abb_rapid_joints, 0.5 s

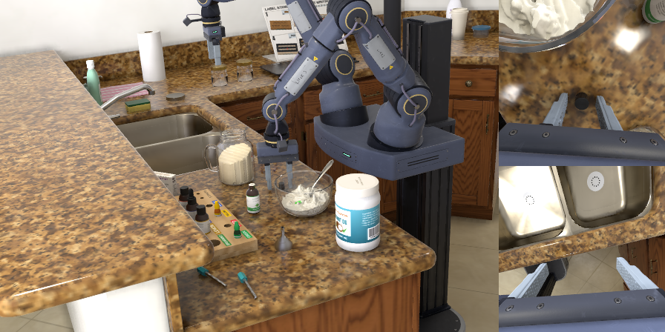R joints -7 21 -66 75 8 79 -46, 357 -550 239, 0 0 -100, -17 -99 0, 110. L joints -13 41 -6 105 -25 40 96, 453 149 17, 0 0 -100, 93 -36 0, 45. Torso joints 584. Base. Camera 1157 1656 732, -35 -86 -37, -91 40 -7
T_ROB_R: MoveAbsJ [-6.9,21.3,-66.4,75.0,8.0,79.1,-45.7], vmax, fine, tool0;
T_ROB_R: g_MoveTo 110.0;
T_ROB_L: MoveAbsJ [-12.7,40.5,-6.4,105.1,-24.5,40.0,96.1], vmax, fine, tool0;
T_ROB_L: g_MoveTo 44.9;
Set_torso [584.3];
Set_base [0.0,0.0,0.0];

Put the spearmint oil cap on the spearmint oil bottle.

T_ROB_L: MoveAbsJ [-12.9,40.5,-6.5,105.0,-24.4,40.2,96.4], vmax, fine, tool0;
T_ROB_L: g_MoveTo 0.0;
Set_base [0.0,0.2,0.0];
